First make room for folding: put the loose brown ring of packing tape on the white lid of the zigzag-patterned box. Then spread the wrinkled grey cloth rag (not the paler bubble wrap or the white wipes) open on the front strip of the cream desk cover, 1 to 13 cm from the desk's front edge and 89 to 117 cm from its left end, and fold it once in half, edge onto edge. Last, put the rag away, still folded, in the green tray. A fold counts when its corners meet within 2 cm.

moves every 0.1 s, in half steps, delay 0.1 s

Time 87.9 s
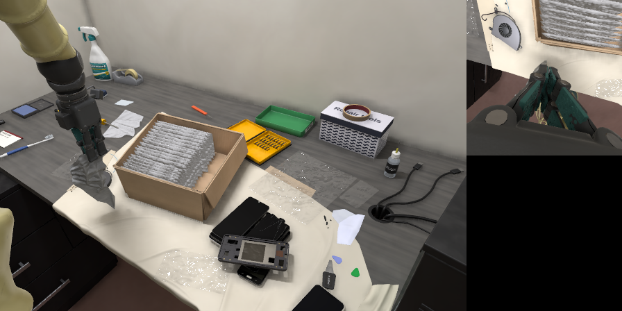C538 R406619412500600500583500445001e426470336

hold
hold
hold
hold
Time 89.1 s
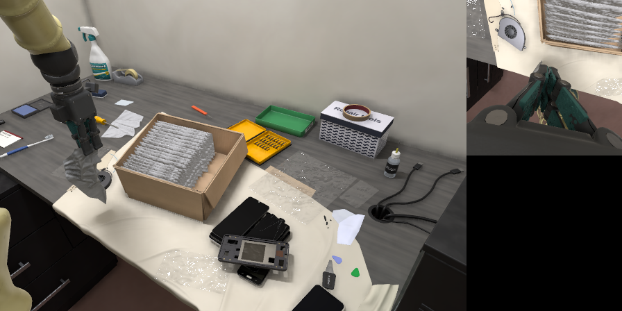C538 R404616413500600500583500444001e426470335

hold
hold
hold
hold
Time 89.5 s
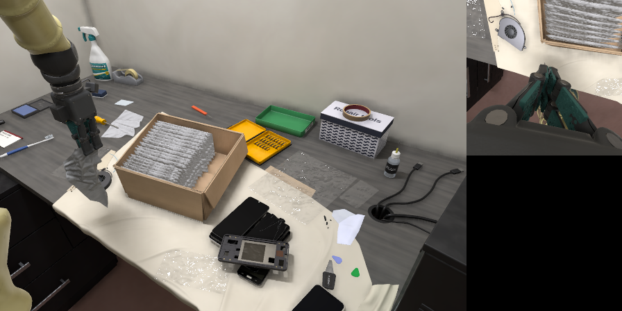C538 R404616413500600500583500444001e426470335

hold
hold
hold
hold
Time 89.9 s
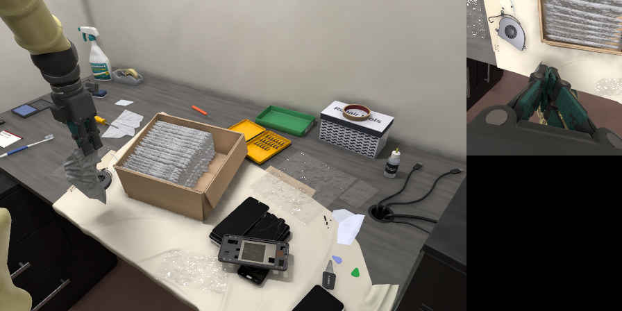C538 R404616413500600500583500444001e426470335

hold
R500504500
R504520501
R510540500
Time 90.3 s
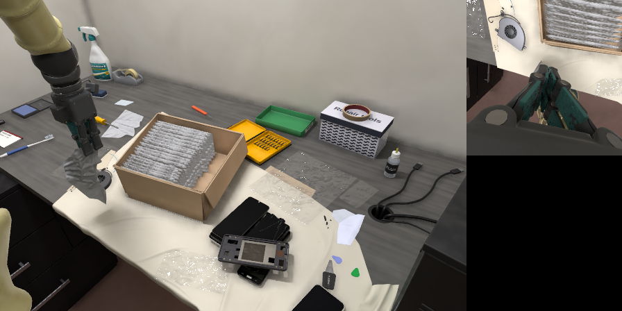C538 R404618413500600500583500444001e425471336

R519556494
R528566486
R538564476
R549560468
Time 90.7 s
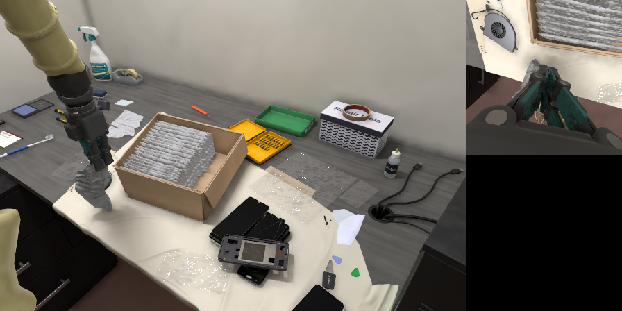C538 R409630411500600500583500445001e426474342

R552558465
R552560463
R552560463
R552558463
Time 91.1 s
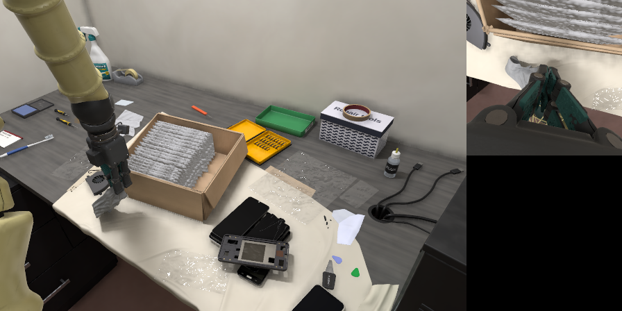C538 R422645402499600500583501445001e433480350

R552558463
R552556465
R550554465
R548548466
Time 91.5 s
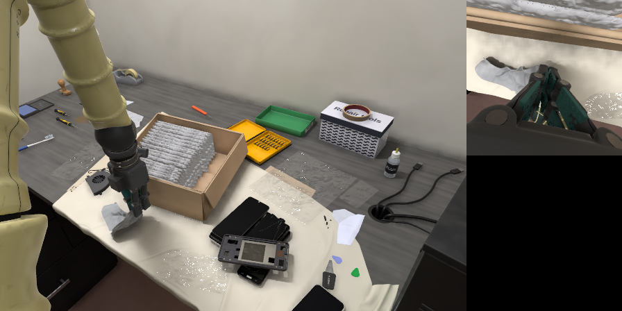C538 R432657395499600500583501445001e437485355

R545538469
R539528472
R536520474
R532516477
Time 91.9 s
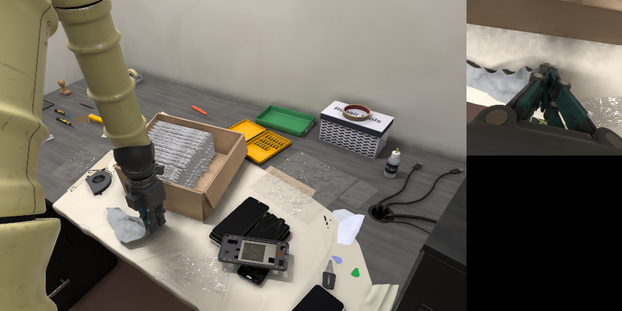C538 R442665388499600500583501444001e445490361

R520508486
hold
hold
hold
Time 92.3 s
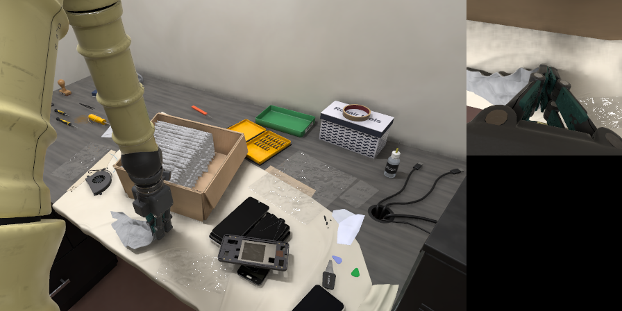C538 R445666386500600500583500445001e447491362

hold
R500500500500500500528
hold
hold
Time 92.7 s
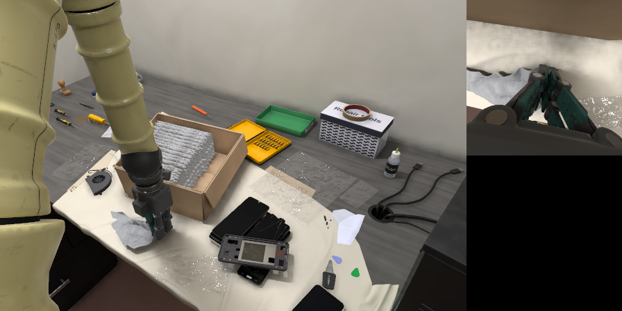C538 R445666386500600500583500444010e447491362

hold
hold
hold
R500500500500500500470
hold
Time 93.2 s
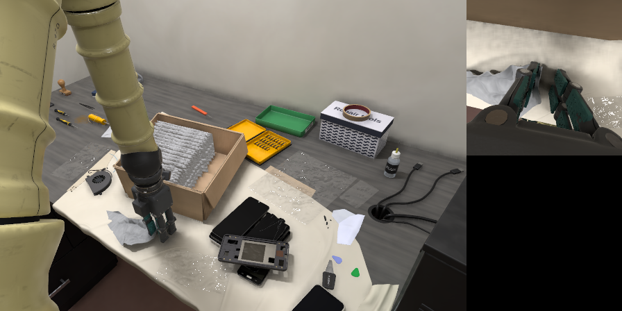C538 R445667386500600500583500445029e447491362

hold
hold
hold
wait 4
Re512500500
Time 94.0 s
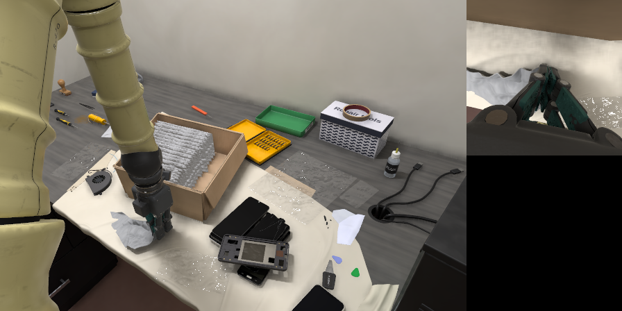C538 R445667386500600500583500445001e447491362

Re520500500
Re520500500
Re520500500
Re520502500
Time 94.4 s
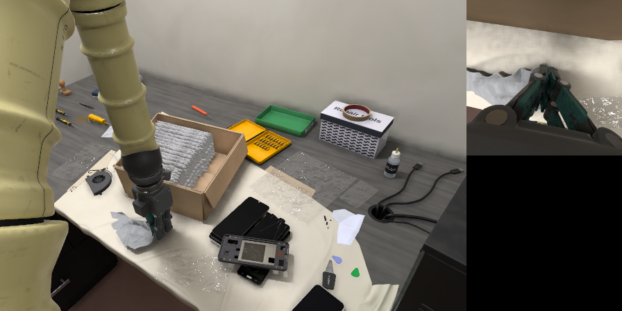C538 R445667386500600500583500445001e451491362

Re522502500
Re525502501
R498500498e525502501
R498498498e526502499
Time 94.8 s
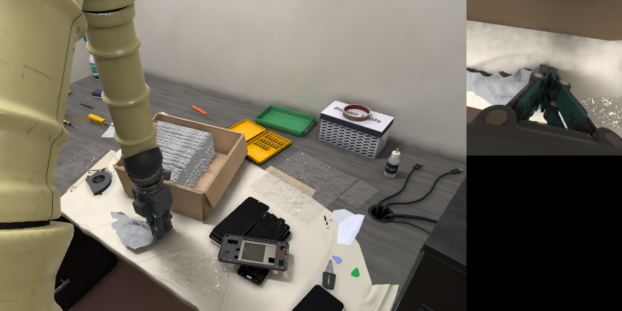C538 R445667387500600500583500445001e456492362

R490484502e522492489
R481466506e518478478
R469454508500498500500e511470471
R459450510498496498500
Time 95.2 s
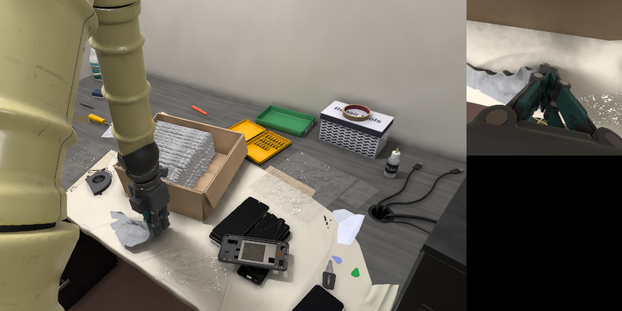C538 R443663387500600500583500444001e459489359

R456460513497488495500
R452472516494478493500
R444482517494470489500
R440488518493468487500
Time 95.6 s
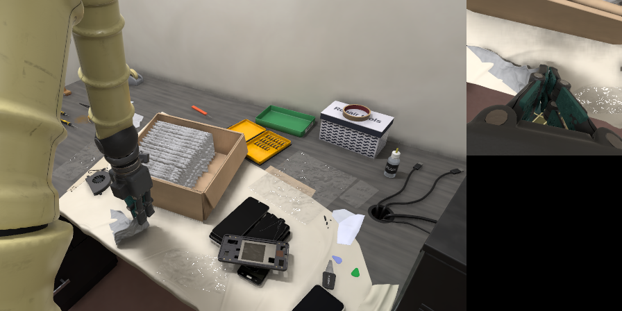C538 R432654391505600498589495455001e454485355

R440496518493472487500
R442502518495476485500e436516515
R444512517498482482500e411518514
R444520515502486479500
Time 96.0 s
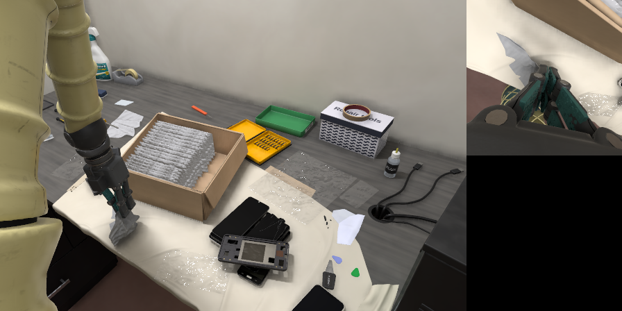C538 R419653395517598496595482475001e439488359

R446524513502488479500
R447524513502490479500
R456526513503492483500
R466528511502494489500
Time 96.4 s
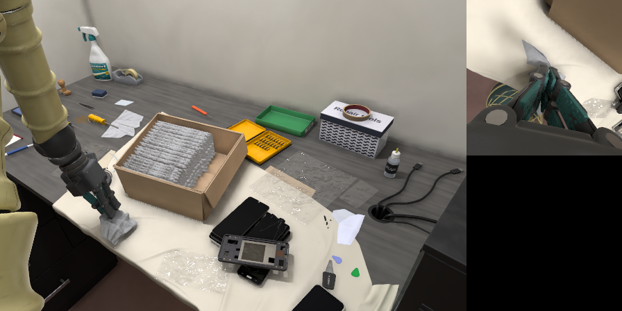C538 R409658397531595498593469482001e420493360

R473530508501498494500
R479530506e476530515
R486522503e492520512
Re499506504
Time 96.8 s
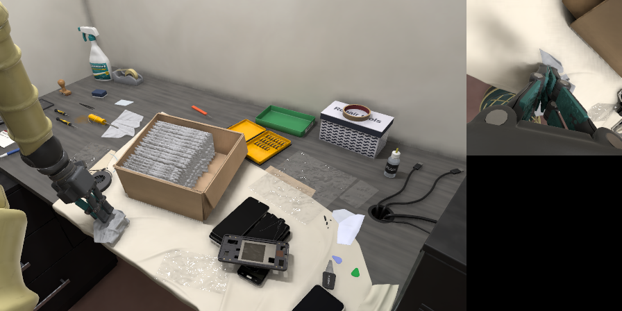C538 R402664399537593499592464483001e409500362

hold
hold
R500500500
hold
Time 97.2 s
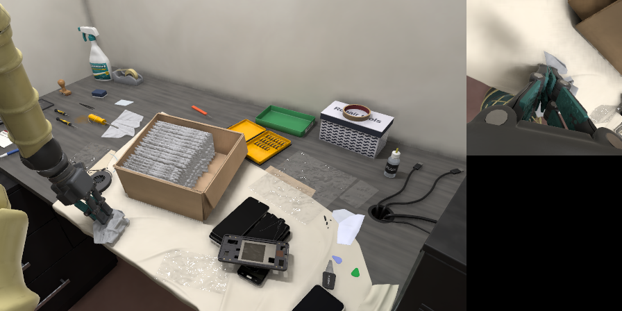C538 R402665400536593500592464483001e408501362

R498498500500500500528
R492498502
R486498503
R484500501
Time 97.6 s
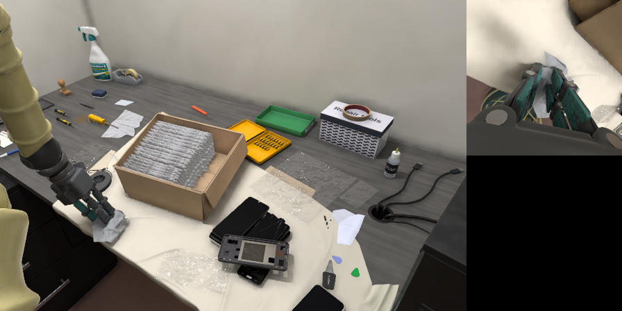C538 R401665400536593500592464483029e408501362

R484492501
R480474502
R480460502500502502500
R488458500502508508500
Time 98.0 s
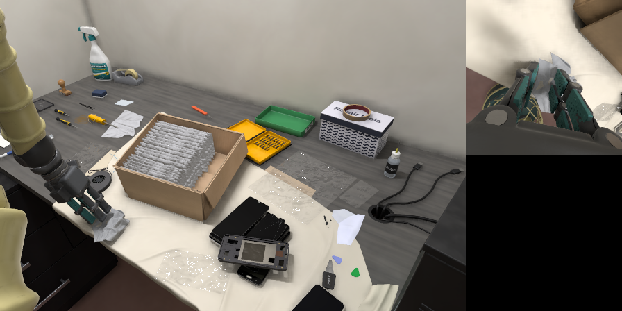C538 R397662400536593499592464483030e408500361

R498462498503516514500
R508466498504522520500
R514468497505526524500
R518468496505528524500
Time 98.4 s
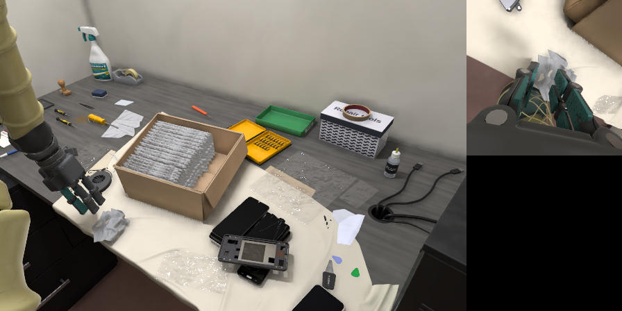C538 R396654400527596498592474473030e417492358

R518470496505528524500
R518470496505528524500e586474491
R518472496504524520500e580478490
R514476499503520516500
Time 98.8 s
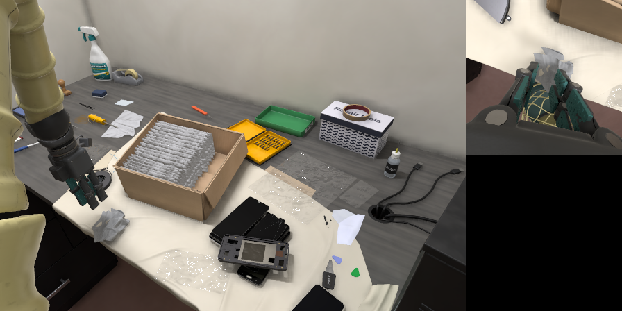C538 R401646399507600499587493450030e438484355

R508486498502514512500
hold
R500498500
hold
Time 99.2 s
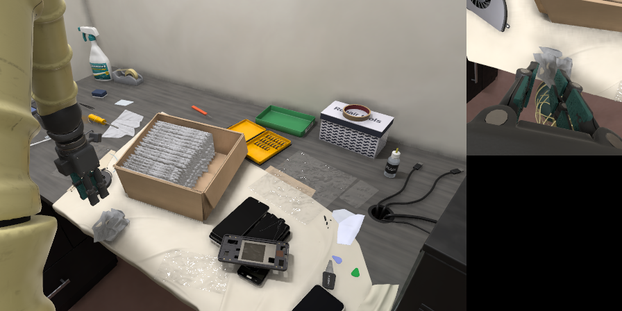C538 R402644399500600500583500444030e443483354

hold
R498510498500492500470
R495520497500484502500
R491528496500474502500
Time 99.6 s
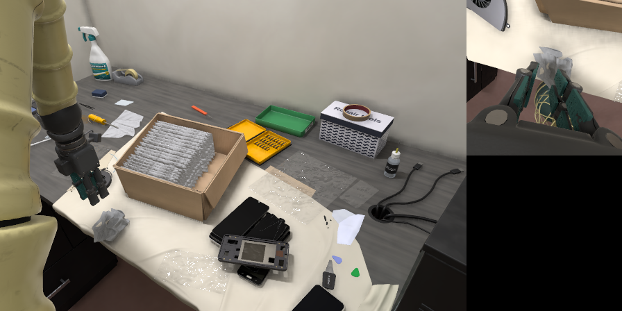C538 R402645399500600500585500447026e444484356

R491534494500468502500
R489538494501466504500
R489540494501464504500
R491536496502468502500
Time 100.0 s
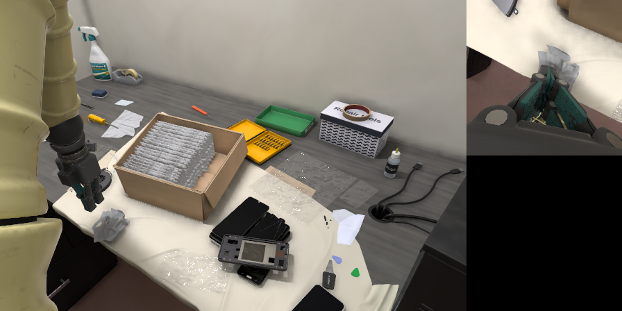C538 R400653398498600500595502469000e444491361

R493532497502474502500
R493536495500484502500e498528523
R495542497500494502500
R500546500
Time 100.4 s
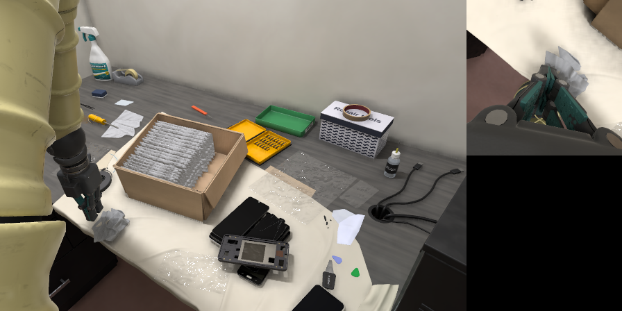C538 R398660397497600500599503485000e443495365

R498540500
R498524498
R500500500500500500500
hold
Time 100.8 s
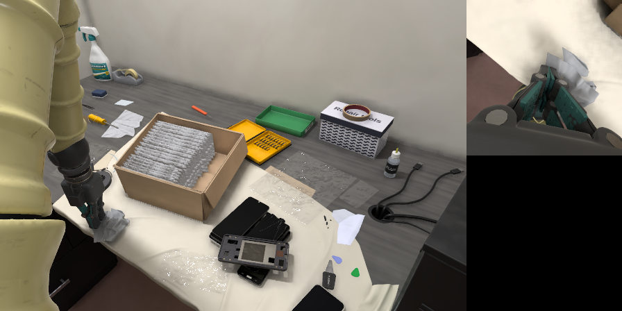C538 R398666397497600501599504485000e439499368

hold
hold
hold
hold
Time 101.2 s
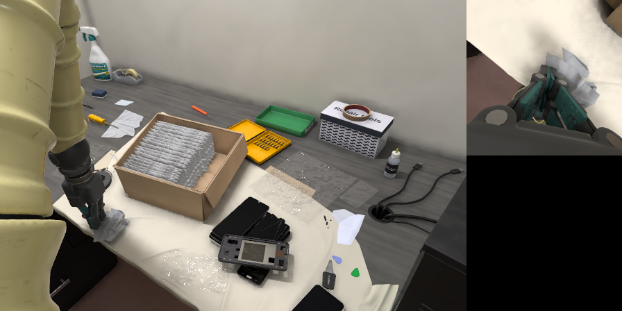C538 R398667397497600500599503485000e439499368

R500500500
hold
R500502500
R500504500500502500500
R503504504500508500500
R506504507500514500500
R508504509500520500500
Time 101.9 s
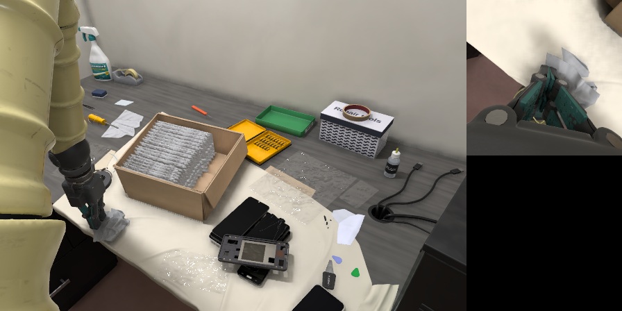C538 R398667398497600501598503481000e438499368

R510504510500522500500
R510504510500520500500
R508504509500514500500
R503504504500508500500
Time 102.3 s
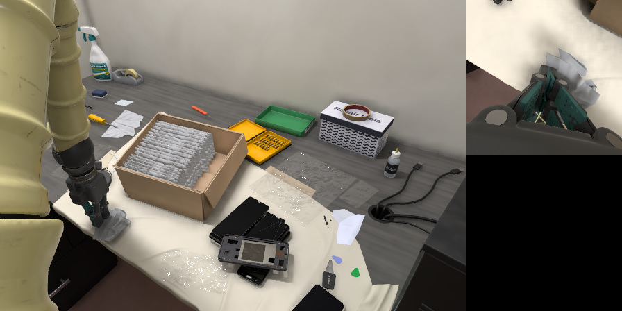C538 R400667399497600501595504468000e437499368

R502504502
hold
hold
R506504499
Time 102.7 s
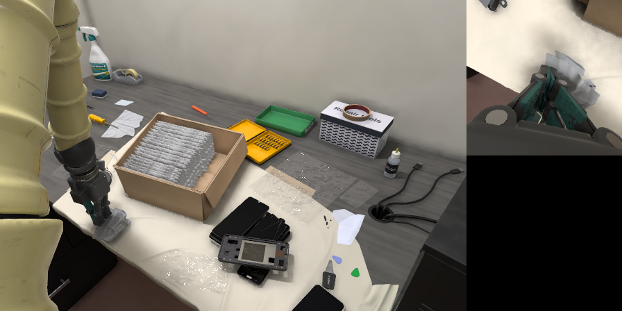C538 R400667400496600501594504465000e437499368

R512504500
R514504499
R514502499
R510494498
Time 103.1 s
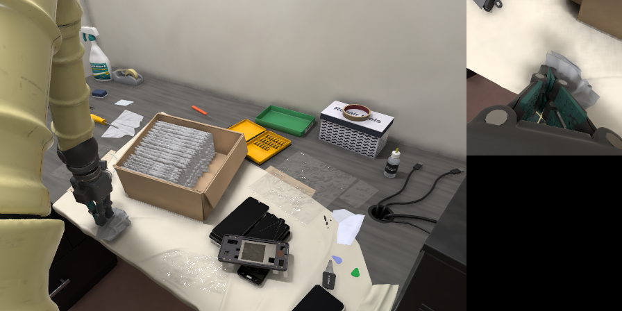C538 R403667400496600501594504465000e439499368

R504482499
R500474500
R500476500
R500486500
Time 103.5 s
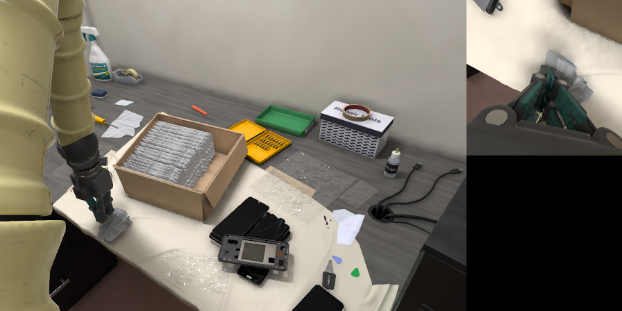C538 R403663400496600501594504465000e441496366

hold
hold
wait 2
R500484500500500500540
R502466498500500500540e525480485
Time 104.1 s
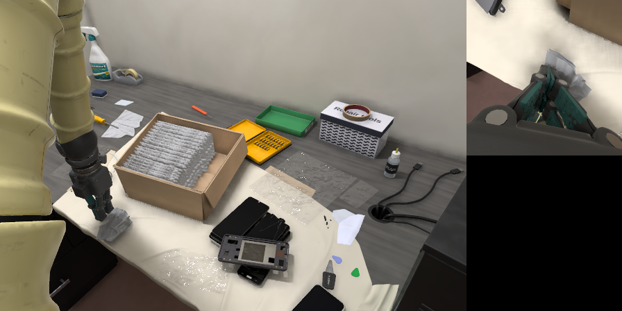C538 R403662400497600501594504465000e442494364

R514454491500506498539
R529454484500510498500
R542464475497516496500
R551478471497520496500
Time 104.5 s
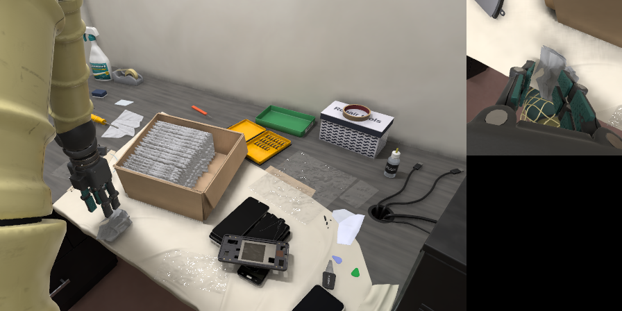C538 R408652397498600501592503460042e448486358

R546486474499516496500
R534490479499512496500
R518494488498508498500
hold
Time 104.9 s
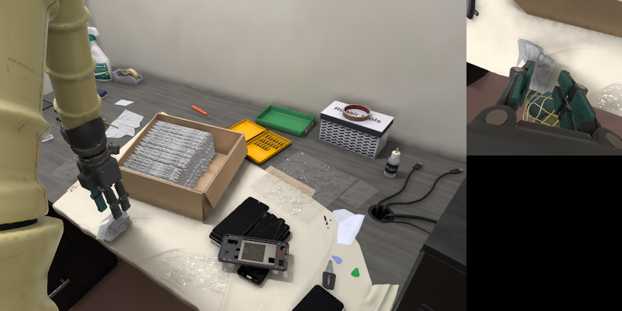C538 R416649393500600501587501450042e449483354

hold
hold
hold
hold
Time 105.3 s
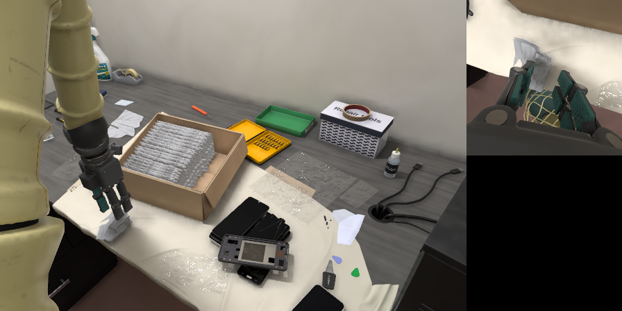C538 R417649392500600500586500449042e450483354

R497516496500498500500
R495532495
R493542493500498500500e470526524
R493544495502496500500e468528525
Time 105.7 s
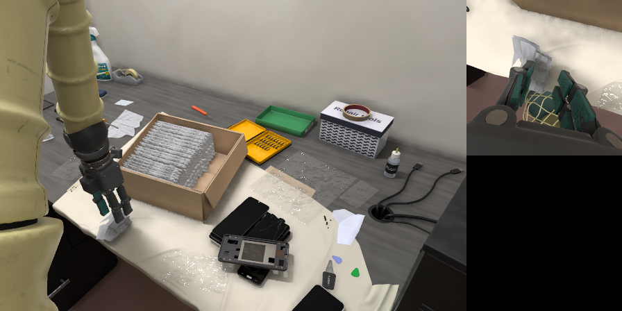C538 R417653391500600500587500450042e447485356

R495544495
R497540496500500500500
R500538498
R500534500
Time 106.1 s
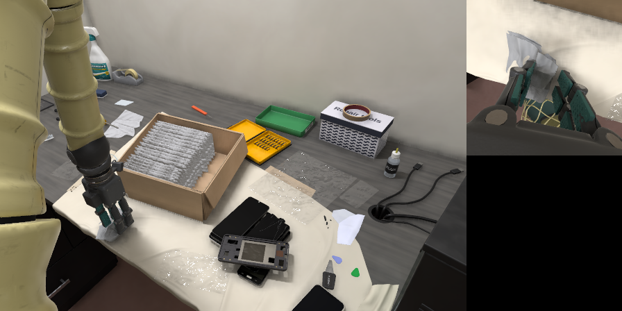C538 R415663391500600500587500451042e441491362

R500520500
hold
hold
hold
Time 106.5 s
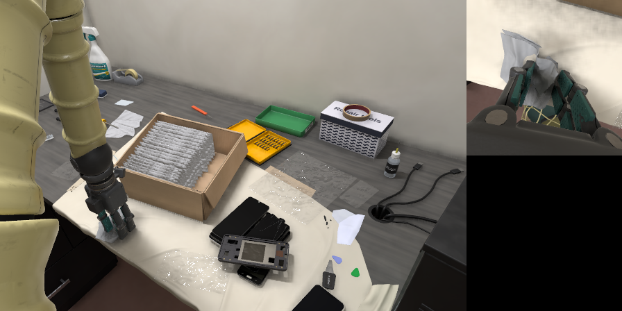C538 R415667391500600500587501451042e438494364

hold
R500504500500500498460
R500504500500500498460
R500504500498500498460
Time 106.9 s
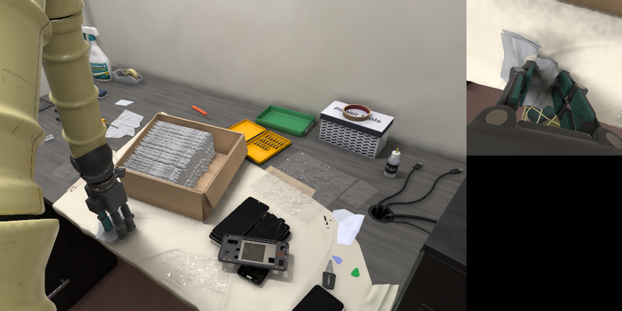C538 R415667391500600501587501451041e437494364

hold
R502504500500500500500
hold
hold
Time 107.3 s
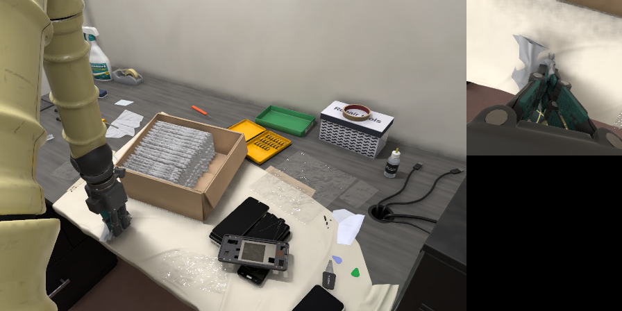C538 R415667391500600500587500451003e438494364

hold
hold
R500480498
R500452498
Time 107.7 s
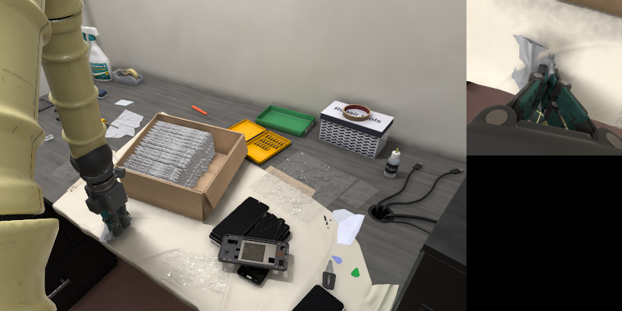C538 R415667391500600500587500451003e438493363

R497424496
R497408495e560440445
R495398495
R497396495
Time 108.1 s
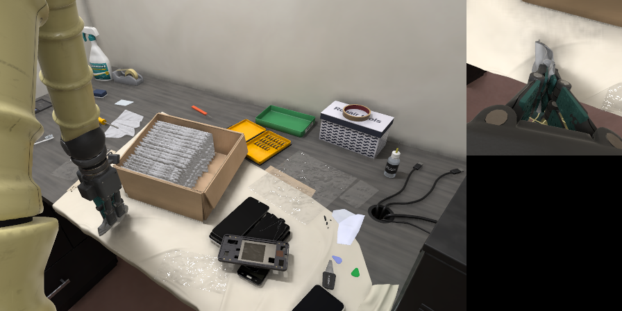C538 R415652390500600501587500451003e446483354

R499394496
R503394504e570456435
R519402523e574468444
R537418542502498498500e569482458
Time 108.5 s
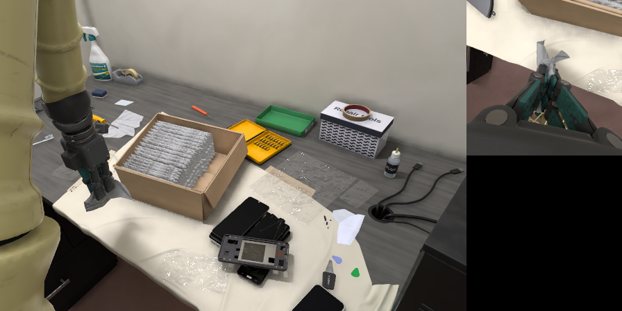C538 R415629389500600501587500451003e459471339

R553446561504496497500
R564472575507496496500
R570490582507496496500
R570498582507494494500
